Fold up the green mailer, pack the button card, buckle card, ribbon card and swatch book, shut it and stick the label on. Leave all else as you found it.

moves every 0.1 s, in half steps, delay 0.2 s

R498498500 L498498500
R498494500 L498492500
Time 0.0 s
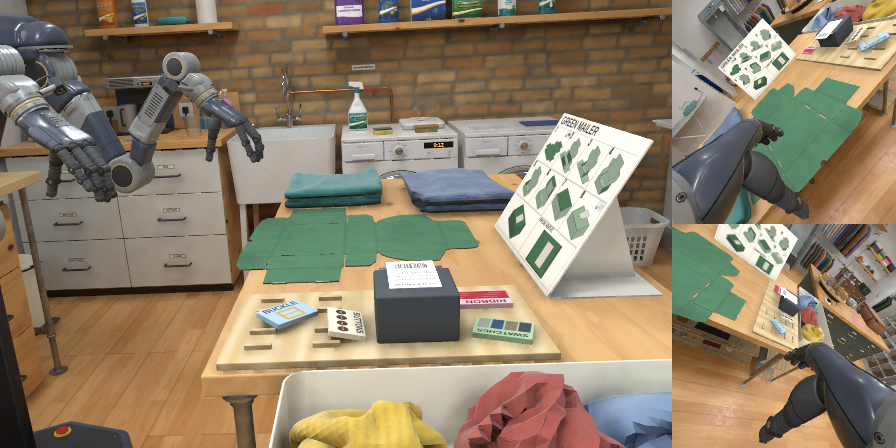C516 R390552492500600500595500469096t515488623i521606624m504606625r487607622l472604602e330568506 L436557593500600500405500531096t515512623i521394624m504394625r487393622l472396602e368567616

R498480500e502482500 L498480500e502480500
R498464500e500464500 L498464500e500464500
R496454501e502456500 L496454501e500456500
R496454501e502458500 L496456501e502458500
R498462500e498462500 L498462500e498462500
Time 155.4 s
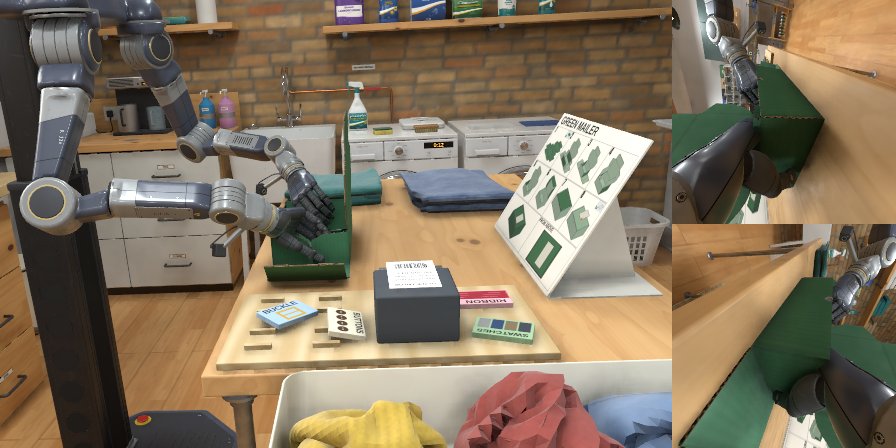C516 R485602541577563492508502600000t515534624i520548625m504549624r488549621l473548609e372561505 L487600598564575484514510599022t515470623i521431625m504434625r488437622l472435609e398559675

L504536501
L504536501
L504536501t500499500
hold
L507534503
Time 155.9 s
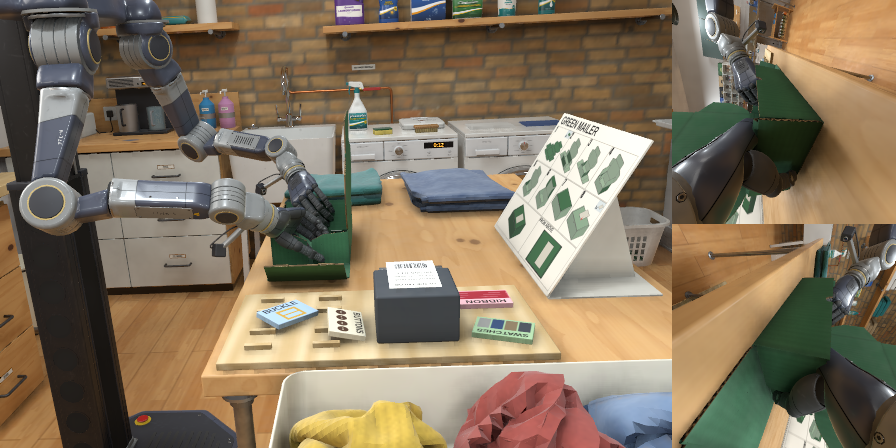C516 R485601541577563492508503600000t515534624i520548625m504549624r488549621l473548609e372561505 L486601597562577484513510599025t515472625i521431625m504434626r488437622l472435609e399558675

Lt501499499
R501524496
hold
hold
L504510507t500496500i500501500
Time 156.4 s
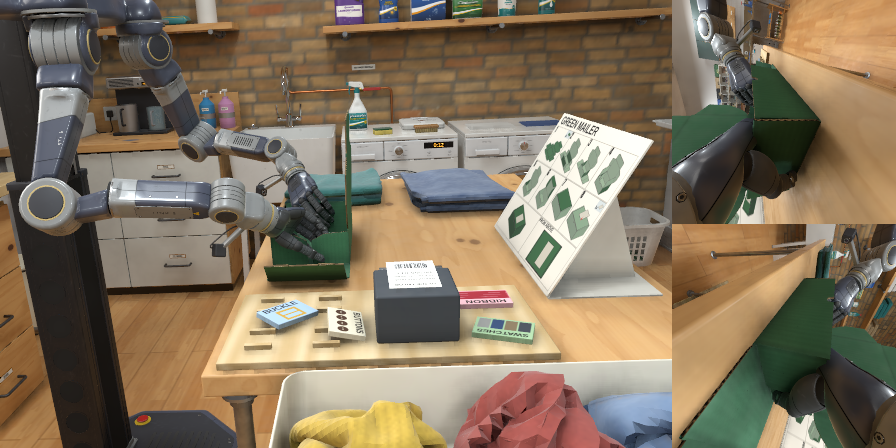C516 R485601541578562492507504600000t515534625i520548625m504549624r488548621l473548609e372561505 L487602597564576486514507599025t515473624i521431625m504434626r488437622l472435609e400558675

L504494511t501485497i500506499m500503499
L507486513t502474491i500513496m500506497
L504486511t503469486i499518494m500509496
L503492505t502476489m500508497
Lt501480490i500512496m500507498r500502500l500503500
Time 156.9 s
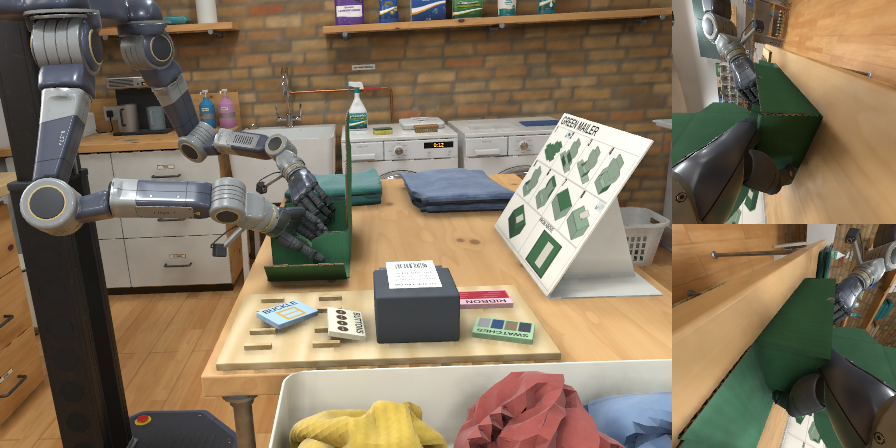C516 R485601541578563492507505600000t515534625i520548625m504549624r488548621l473548609e372561505 L487600600564575486513508599008t517461622i521438623m504438624r488437622l472435609e398558676

Lt501479490i500513496r500503500
Lm500507498r500503500l500503500
Lt501477489i499514495m500508497r500503500l500503500
Lm500509497r500505498
Lr500506498
hold
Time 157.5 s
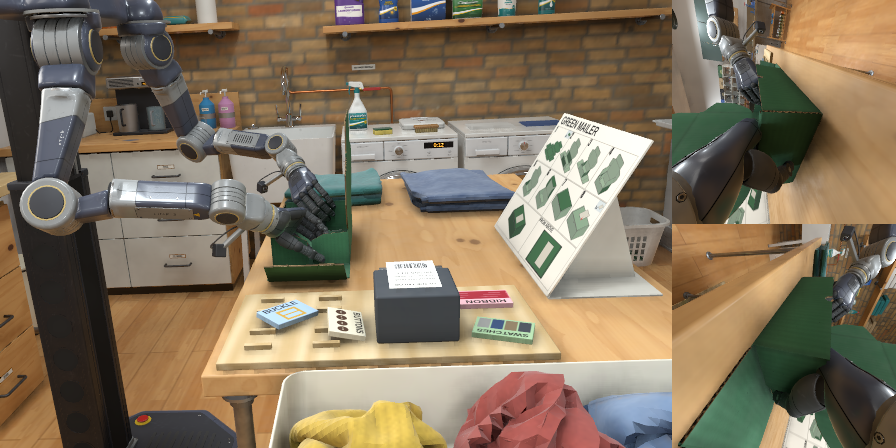C516 R485602541577564493508502600000t515534624i520547625m504549624r488548621l473548609e372561505 L487599600565575484515508599004t517459622i521440624m504440624r488440622l472438609e397558676

hold
L502502500t499481492i500511497m501507497r501504499l501502500
L502508500t498484493i500509497m501506497
L502514500t498487495i500508498
L502518500t497489496i499506498m500505498
L502524500t497490496r500503499
L502528500t498491497i500505498
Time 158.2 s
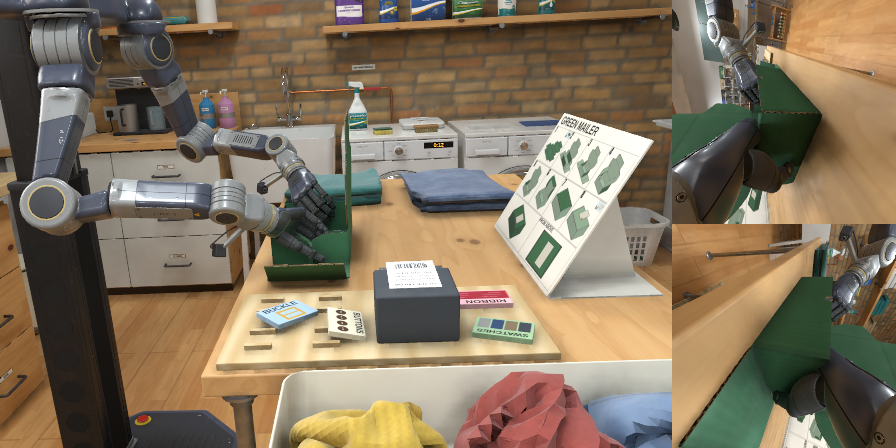C516 R485602541577563492508502600000t515534624i520547625m504549624r488549621l473548609e372561505 L487600600565574484515509599004t516460622i521441624m504441624r488440622l472439609e397558676

L502532500t502489496m500503499
L504536499i500504499
L504538499t502490496
L502540502t502490497i500503499m500502500
L504540501
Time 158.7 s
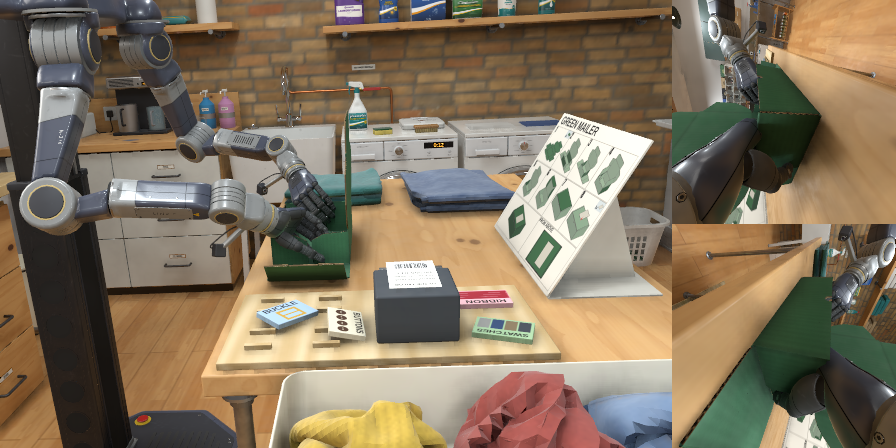C516 R485602541577563492509502600000t515534624i520547625m504549624r488549621l473548609e372561505 L487600600564575483514510599005t514460622i521441624m504440624r487440622l472439610e398558676

hold
L504540501
hold
hold
L504518499t502495498i500502499m500501499r500502499l500501500
L502498500t501500500i500501500m500501500r500501500l500501500
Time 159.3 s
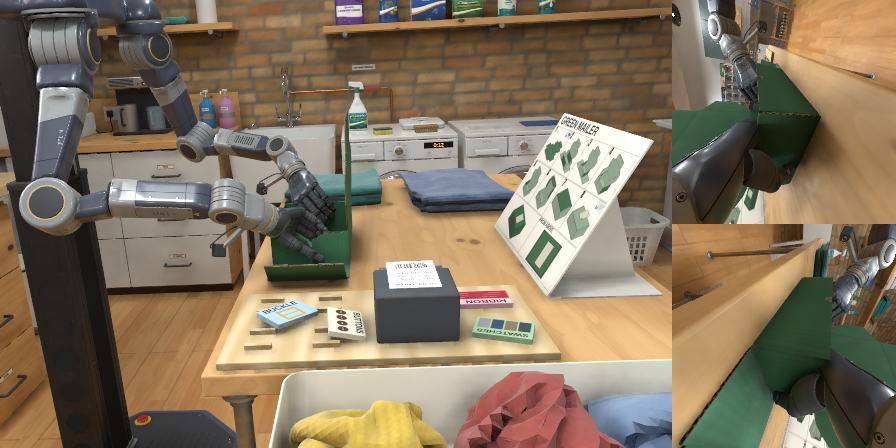C516 R485601541577563492508503600000t515534624i520548625m504549624r488549621l473548609e372561505 L487601600563576484513510599005t513461623i521441624m504440625r487440622l472439610e398558676

L504492499t500502500i500499500m500499500r500499500l500498500
L504486497499500494500t499503500i500498500m500497500r500497500l500497500
L501468485502498508500t499504500i500496500m500496500r500496500l500495500
L499448476507496523500t500510501i500491500m500492500r500489500l500489500
L493438483506494531500t501519501i500482501m500486500r501489500l500485500
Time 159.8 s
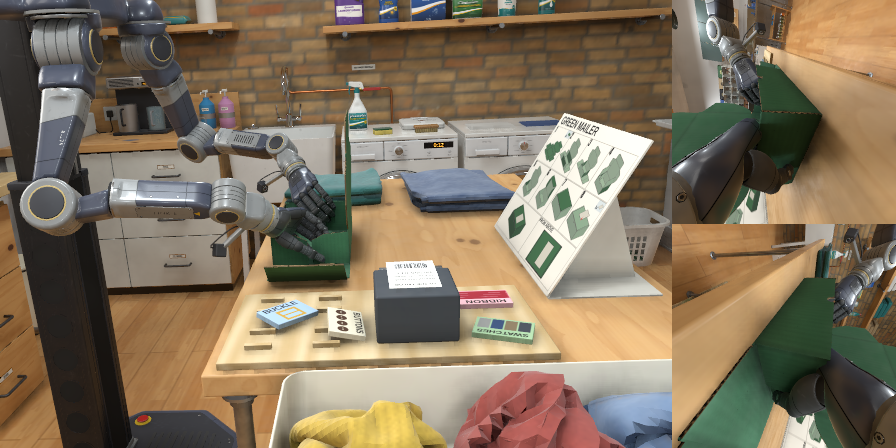C516 R485602541577563492508504600000t515534624i520548625m504549624r488548621l473548609e372561505 L487599600564575484515509599009t514463623i521438624m504438625r487438622l472437610e398558676

L491436498505494534500t502529500i500476501m500483500r501484500l500478499
L493440504503494536500t501528500i500479501m500480500r500480500l500483499
L493448495503494536500t500516500i500489500m500485500r500483499l501490499
L493466473505492534500t500504500l501496499e564462493
L494486448506488531500l500497499e566466475
